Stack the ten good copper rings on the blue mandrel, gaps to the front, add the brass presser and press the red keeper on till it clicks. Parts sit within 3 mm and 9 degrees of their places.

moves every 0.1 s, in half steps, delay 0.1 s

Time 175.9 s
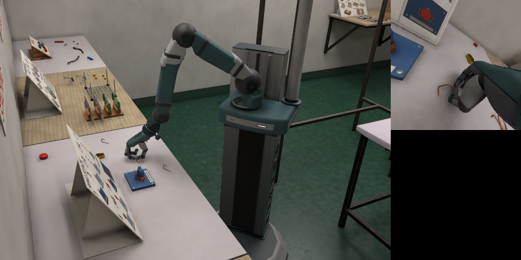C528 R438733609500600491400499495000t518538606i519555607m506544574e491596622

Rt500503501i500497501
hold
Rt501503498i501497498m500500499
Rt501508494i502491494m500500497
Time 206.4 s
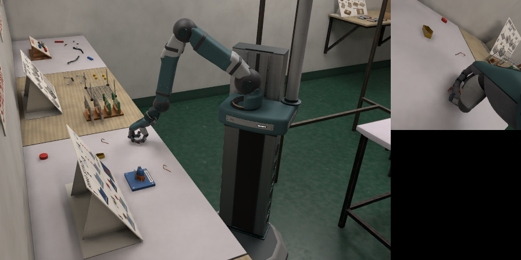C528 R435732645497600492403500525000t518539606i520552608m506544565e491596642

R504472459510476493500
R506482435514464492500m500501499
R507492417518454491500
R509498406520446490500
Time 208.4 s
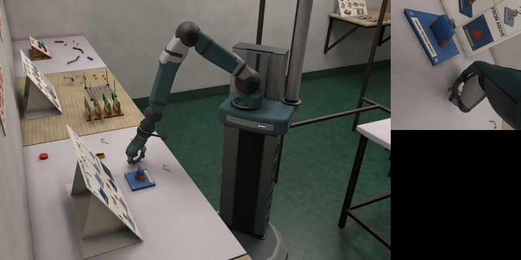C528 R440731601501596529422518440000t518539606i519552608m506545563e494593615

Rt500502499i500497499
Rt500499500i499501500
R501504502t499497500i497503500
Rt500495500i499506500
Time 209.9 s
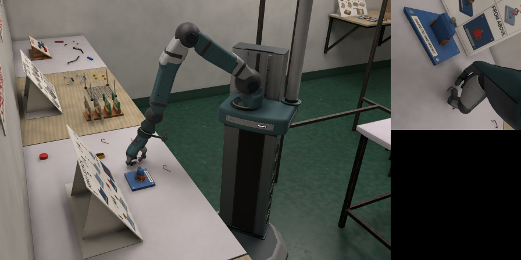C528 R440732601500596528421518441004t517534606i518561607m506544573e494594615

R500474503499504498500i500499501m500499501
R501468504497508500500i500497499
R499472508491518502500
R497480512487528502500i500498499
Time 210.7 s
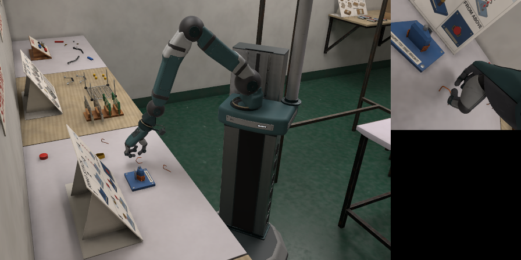C528 R440724604505599514408510462002t517535606i518560608m506543574e498589619

R498502521474544505500
R498504521474542505500
R497506520476538505500
R498512517478532504500
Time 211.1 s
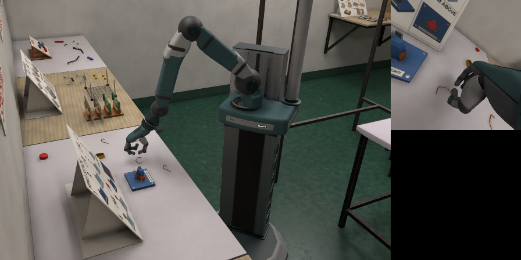C528 R439725607503600493400502492002t517535606i518560608m507543574e496590622

R498522511485522504500
R500528507491512502500
R500520503
hold
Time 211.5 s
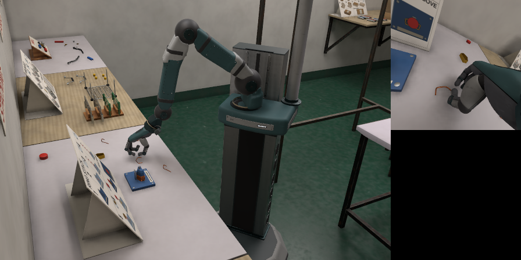C528 R439729609498598482400500509002t517535606i518560608m506543574e493593623

hold
R501498502500500500500
hold
hold
hold
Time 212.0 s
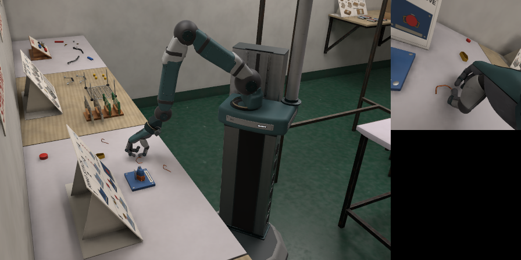C528 R439730609498598482400500510002t517535606i518560608m507543574e492594623

R500510500
R498518501
R498520501
R500514500
R502508499
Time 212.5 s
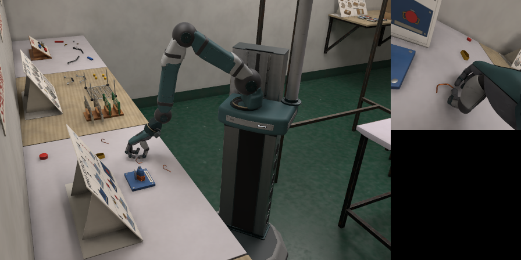C528 R439733609498598482400500510002t517535606i518560608m506543574e491596623

hold
Rt500499501
Rt500503501i500496501
hold
Ri500495500
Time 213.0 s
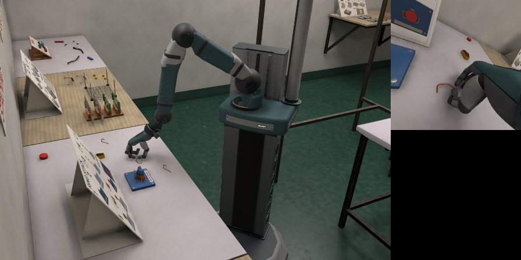C528 R439733609498598482400500510002t517535606i518559608m507543574e490597623

Rt500502500i501495500
Ri501495500
Rt500497500i500500501
Rt500503498i500496498m500500499
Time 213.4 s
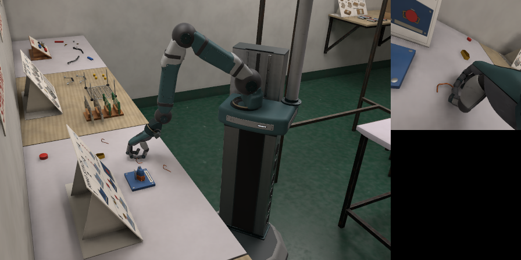C528 R439733609498598482400500510000t518538606i519553607m507543574e490597623

Rt501509495i501491495m500500497
Rt502514493i503488493
Rm500500497
Rm500500497
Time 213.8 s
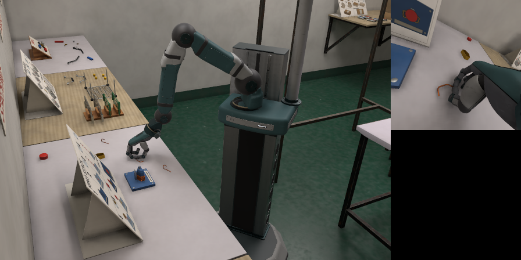C528 R439733609498598482400500510000t518539605i521551607m507543572e490597623

Ri502488492m500500497
Rm500500497
R501502502
R500496500t502511494i502490493m500500497
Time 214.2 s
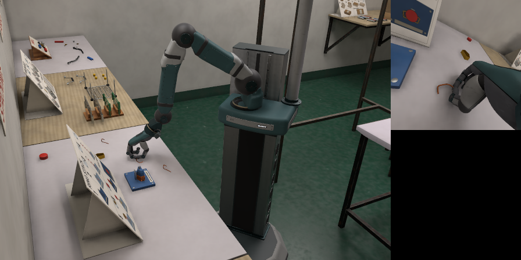C528 R439733609498598482400500509000t518539605i520552607m507543568e490597623

R500486500m500500497
R502474499t501509496i501492495m500500497
R502460496t501505498i501495497m500501498
R503450490498500501500t501503499i500496498m500501498
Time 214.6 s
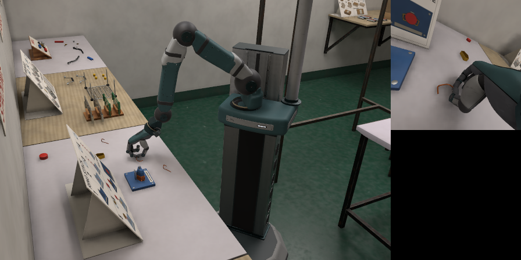C528 R439730609498598482400500510000t517539605i520552607m507543565e492594623

R504444472498496504500t501503498
R509446443495492506500m500501499
R511452419492488509500
R515460404490486510500
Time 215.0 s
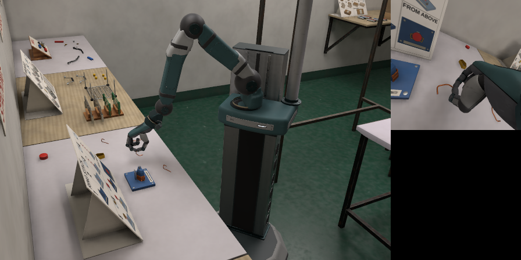C528 R440719604496598480400497507000t518539606i519552608m507544563e500586621

R514464399488484511500t501505497i501496497
R516466398488486511500t501506497i501495496
R516474405489486508500t501507496i501494495
R514488419490488507500t502508496i502493495
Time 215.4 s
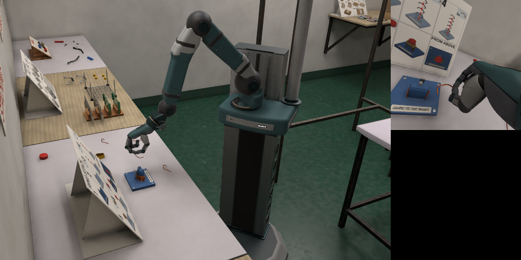C528 R442711584491596472401490497000t518539606i519552607m507545563e506583614

R510504440492492506500t502509495i502492494
R506522465494496502500t501508496i501492495
R504524485t500504498i499495497
R502514496t500503499i499496498
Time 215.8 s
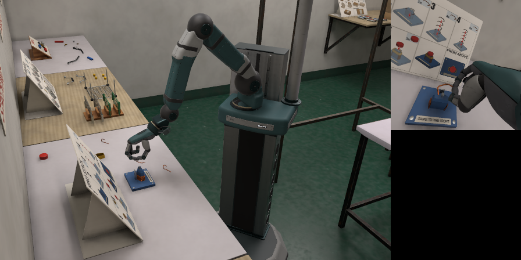C528 R444711572489594467401486492000t518539606i521552607m507545563e505585608

Rt501503498
hold
hold
hold
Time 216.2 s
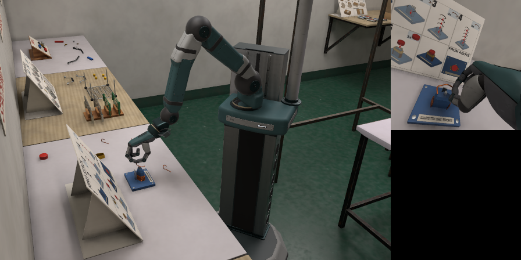C528 R444713571490594466401486492000t518539606i519551608m507545563e504586607

hold
hold
R501510502494504499500
R502518503490508497500
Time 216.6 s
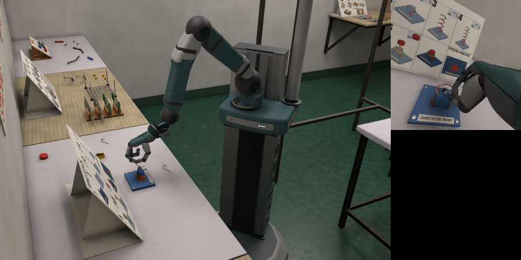C528 R444713571490594466401486492000t518538606i519551608m507545563e504586607

R502520503
R501516502
R500512500500500500500
hold
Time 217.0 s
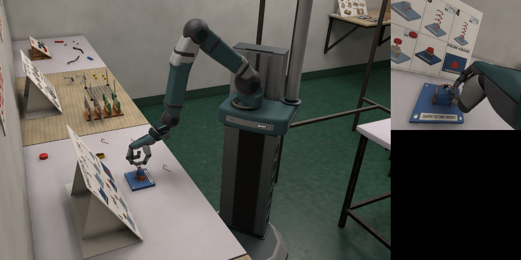C528 R444717571489592463401487496000t518538606i519551608m507545563e502589606

hold
R500500500
hold
hold
Rt500503499i500498498
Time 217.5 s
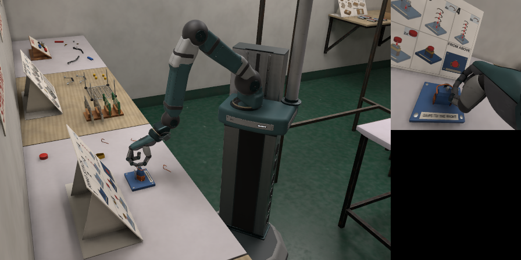C528 R444718571489592463401487496000t518538606i519551608m507545563e501590606

Rt500501499i500499499
Rt500499500i500501500
Rt500496500i499503500
Rt500494500i499505500
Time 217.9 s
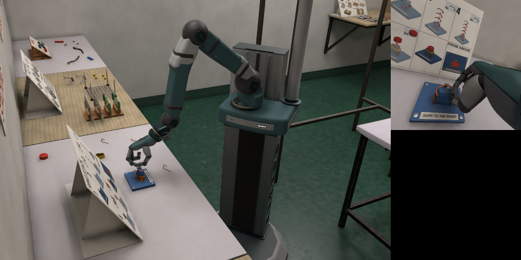C528 R444718571489592463401487496000t518538606i519552607m507545563e501590606

Rt498481500i498516500m500499505
Rt498480500i498517500m500499506
Rt498483500m500500506
Rt500495500m500500506
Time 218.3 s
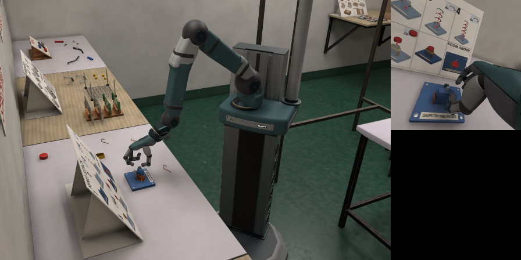C528 R444718571489592463401487496021t516520606i517568607m507544567e501590606

Rt501503500m500500505
Rt501505500m500499504
hold
hold
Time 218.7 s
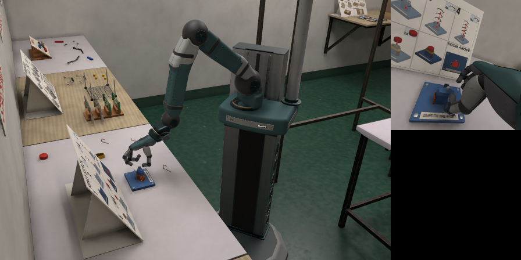C528 R444718571489592463401487496021t517521606i517571607m507543573e501590606

Rt500501500
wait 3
R500492500
R500486500t501505500i501494500
R500480500t500508500i500495500
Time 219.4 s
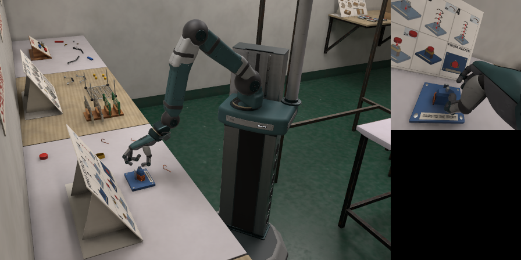C528 R444717571489592463401487496020t517523606i517571607m507543574e502589606

R501476502t500504499i500496499m500500499
R499470506t500501500i500496500m500500501
R500466513500502503500t500506500i500496500
R498468537498506511500t500504501i500496501
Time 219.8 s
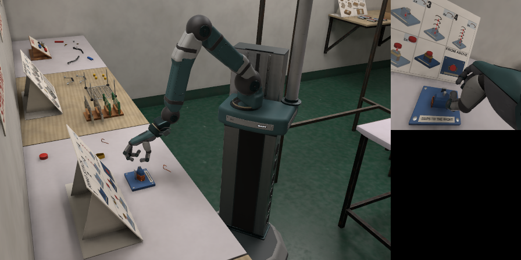C528 R444711572489592463401487496011t517528606i518565607m507543574e505586608

R495476564498508521500t500502500i500496500
R494486588499512528500t500501500
R493494603501516532500t500502500i500498500
R493504613503518528500t500500499i500497499m500500499
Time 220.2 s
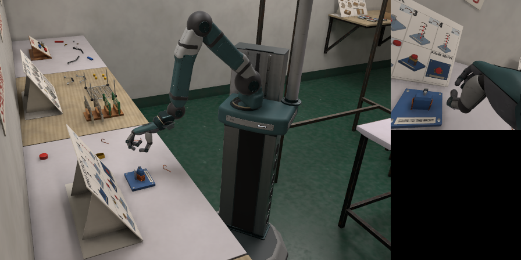C528 R443706586472589463404471503005t517532607i518561608m507543575e505583613

R491510617508520521500t501505497i501493497m500500497
R491516617512520509500t500500499i500498499m499500500
R488522617514520499500t501504499i501497499m500500498
R490528616516520491500t500499502i499504502m500501502
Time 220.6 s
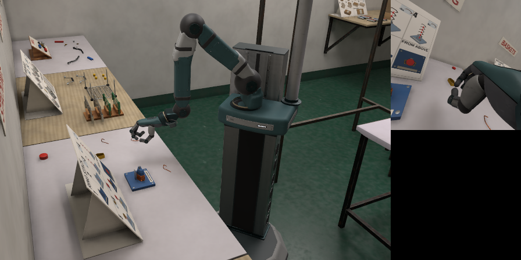C528 R441708609458587474409460513000t518535605i519557606m506543573e499587623

R488530614514520485500
R488534607512518476500
R489538598510516467500
R490538593509514463500
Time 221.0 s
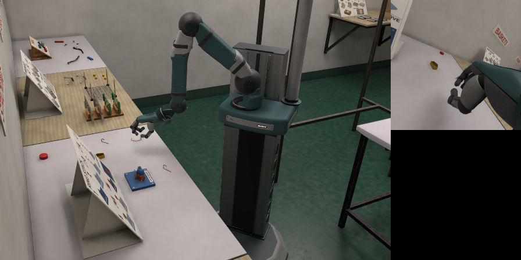C528 R439716631467594487407471522003t518535607i518560608m507544574e497588634

R491538587507512462500
R492538579505510466500
R494538565502508473500
R497538545501506482500
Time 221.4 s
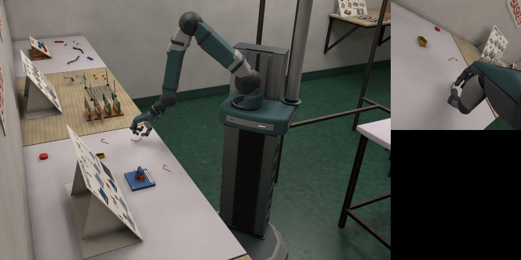C528 R438724647491599491404494529003t518534607i518560608m507544575e497589642

R498534527500502490500
R500522513
hold
R501500502500500500500
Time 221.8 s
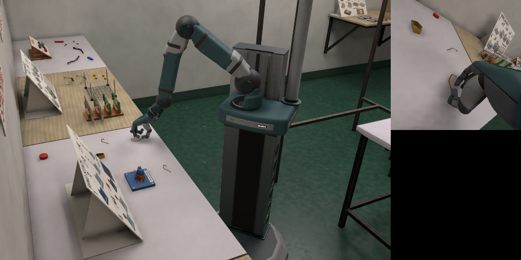C528 R438730652497600492405500531003t518534607i518560608m507544575e493594646

hold
hold
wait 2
R500508500
R500516500
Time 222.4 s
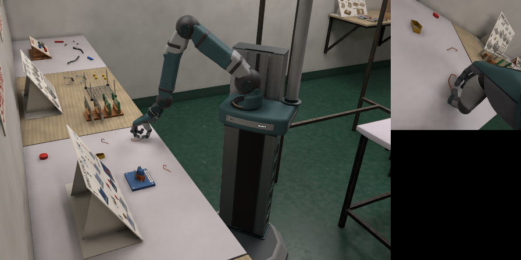C528 R438730652497600492405500531003t518534607i518560608m507544575e493594646

R500518500
R500514500
R500508500
hold
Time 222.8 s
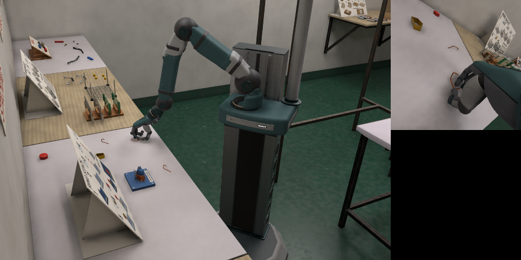C528 R438733652497600492405500531003t518535606i518560607m507544575e492596646

hold
Rt500505501i501496501
hold
Ri500496500
Ri500495500
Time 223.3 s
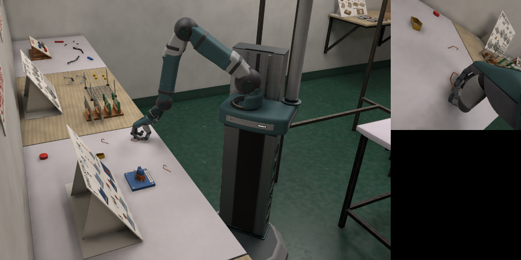C528 R437733652497600492405500531000t518539606i519557608m507544575e491596646

hold
Rt501501498i501496498m500500499
Rt501507494i502492494m500500497
Rt502511492i503488492
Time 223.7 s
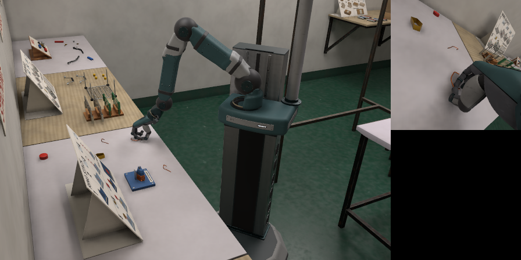C528 R437733652497600492405500531000t518539606i519554607m507544574e491596646

Rt502509494i502491494m500500497
R503504500t502511494i502489495m500500497
Rm500500497
Rm500500497
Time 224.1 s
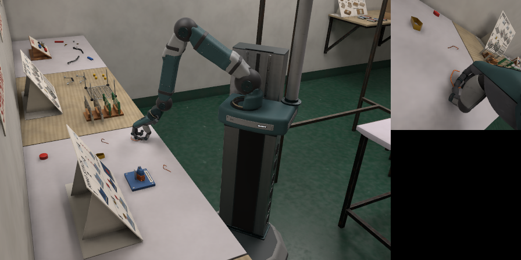C528 R437733652497600492405500531000t518539605i519554606m507544570e491596646

hold
Rt502513492i503488493m500500497
hold
Rm500500497
hold
Rm500500497
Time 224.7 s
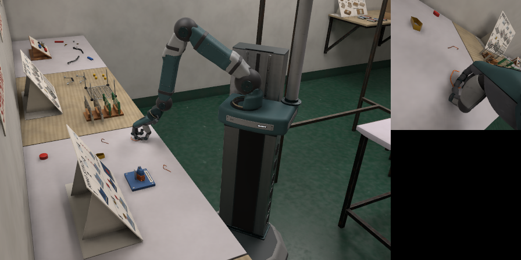C528 R437733652497600492405500531000t518539605i519553607m507544565e491596646

hold
hold
R503498500t501511493i502489493m500501500
R503490500t501510494i502490494
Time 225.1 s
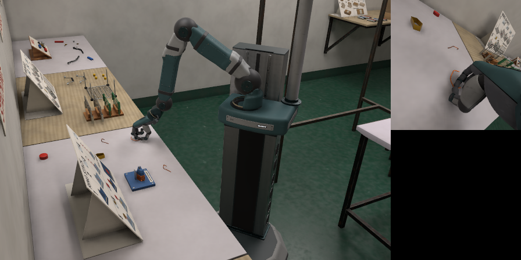C528 R437733652497600492405500531000t518539605i519553607m507544563e491596646

R502478499
R502470493496504498500t501509495i501491495
R506468475485514494500
R509472456475526487500
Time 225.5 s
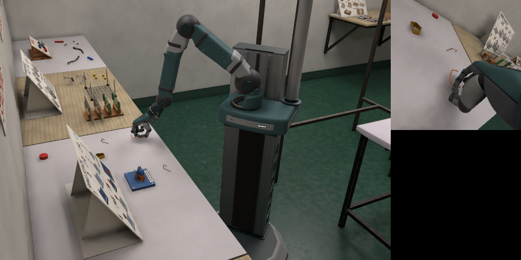C528 R438728651498599490406502533000t518539606i520553607m507545563e494593646

R512482433464538479500
R516488418458548471500
R516492408460554467500
R515490404465558464500
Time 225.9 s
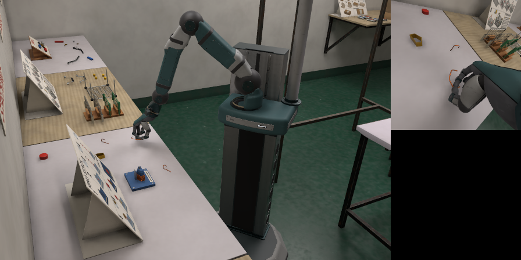C528 R441724636507593464421527555000t518539606i520553607m507545563e497588640

R515490401471560462500
R513490398478562461500
R512492396487564460500
R511492399494564459500
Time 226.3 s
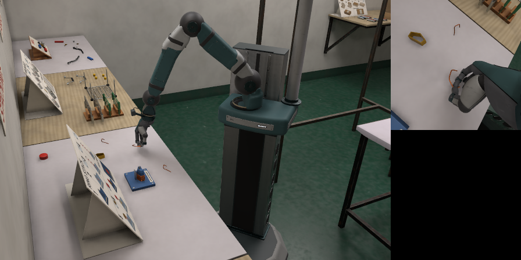C528 R444722615509582443461555573000t518539606i520553607m507545563e498587630

R508494408502556463500
R506498422505546471500
R505508446507534480500
R502514466506522488500
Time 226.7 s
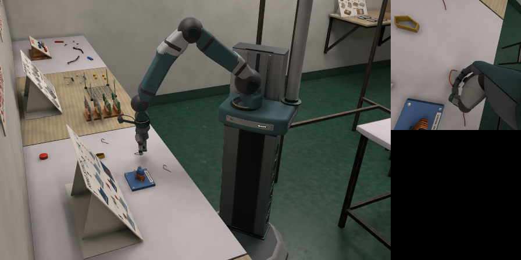C528 R446721597506581441504559581000t518539606i520553607m507545563e497590618

R501512484502510493500
hold
hold
hold
hold
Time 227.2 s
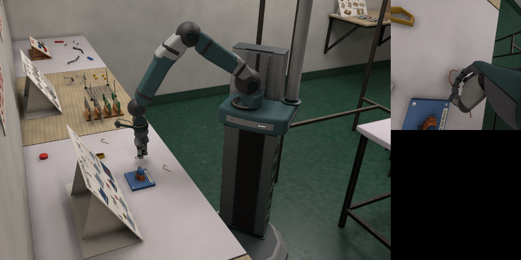C528 R446723594505582443512556582000t518539606i520553607m507545563e495593615

R500510497502516499500
R504520495504532499500
R504526495506538498500
R504524495506536498500
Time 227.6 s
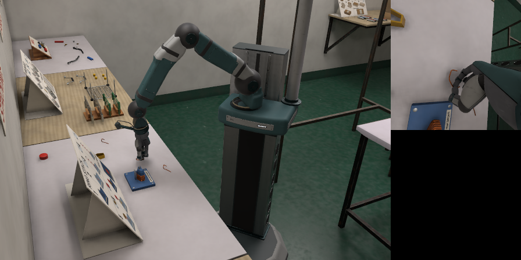C528 R446726593498583444524555580000t518539606i520553607m507545563e494594614

R502518496504522499500
R500510497t501507496i500494496
R500506500500502500500t501502499i500498499
Rt500499500i500501500
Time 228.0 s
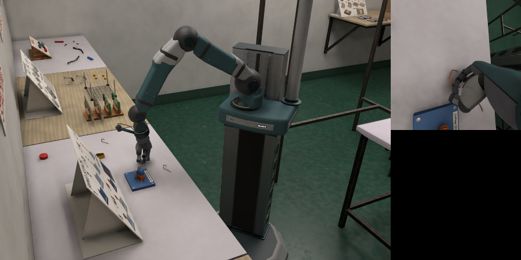C528 R446729593491584447535553578000t517539606i520553607m507545563e493597612

Rt500497500i500503500
Rt500495500i500505500
Rt500496500
Rt500499500
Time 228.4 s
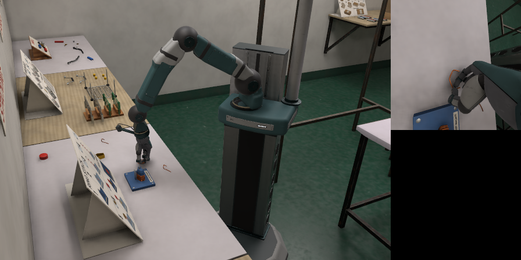C528 R446729593491584447535552577000t518535606i520555606m507545563e493597612

Ri500504501
hold
Ri500504502
hold
Ri500504502
R500502503
R500500503i501505502
R500494503
R500484503
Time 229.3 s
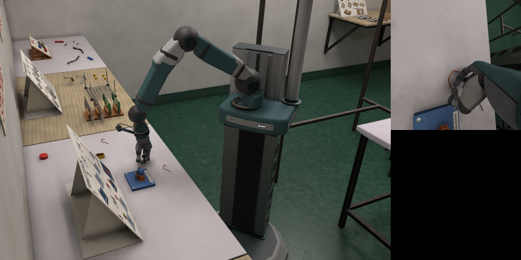C528 R446729593491584447535552578001t517535606i520558607m507545563e493597612

R500474503498496501500i500502502
R500468503498490504500t500499500i498499500m500499504
R498474504494478509500m500498507
R496484508492464516500m500498508
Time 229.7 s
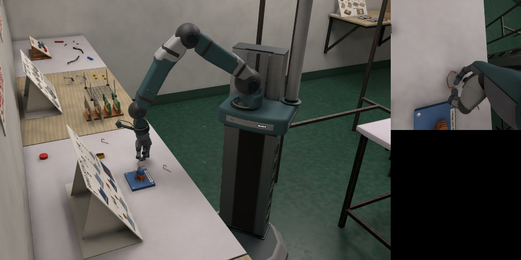C528 R446724593492584446532553578003t517535606i520561609m507545564e495594613

R494494512490450523500i499499499m499500506
R494500512491440527500t500500501m499500504
R494504512495436529500
R492506513499434531500m500500502
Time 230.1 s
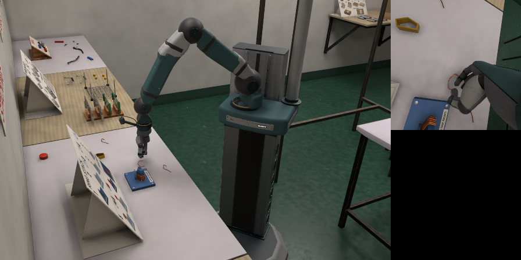C528 R445722595499579439497561579003t517534606i519560608m506543572e498590616

R491506512503434533500
R493504510507434532500
R493504510510436533500
R496504511514436535500
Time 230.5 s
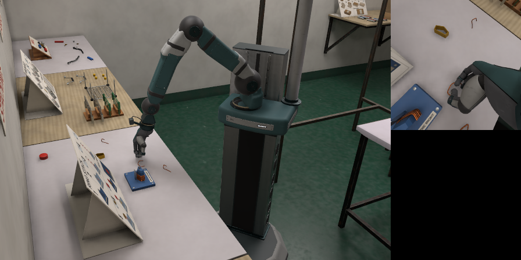C528 R444723597509581443449553567002t517534607i518560608m506543574e498589619

R494504509518438534500
R494502509521440534500
R494504509524442535500
R495504506525444533500
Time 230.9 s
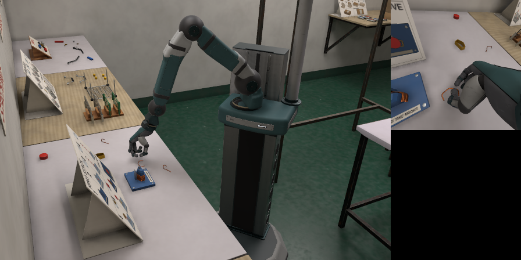C528 R443724600511590458414530541002t517534607i518560608m506543574e498589620

R496508505525452529500
R498512504521462524500
R498520501516474518500
R500526500508484511500
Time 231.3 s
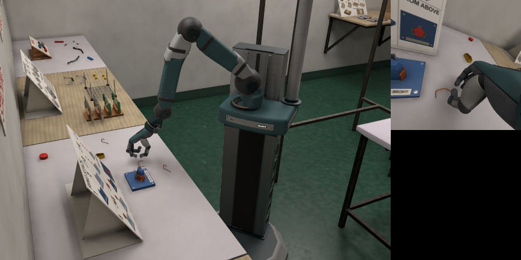C528 R442726602503597477401505511002t517534607i518560608m506543574e496591620

R500520500504494505500
hold
hold
hold
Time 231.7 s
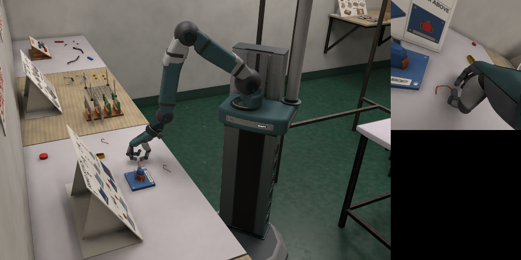C528 R441730602499598481400500504002t517534607i518560608m506543574e493594619

hold
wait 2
R500508500
R500518500
R500520500
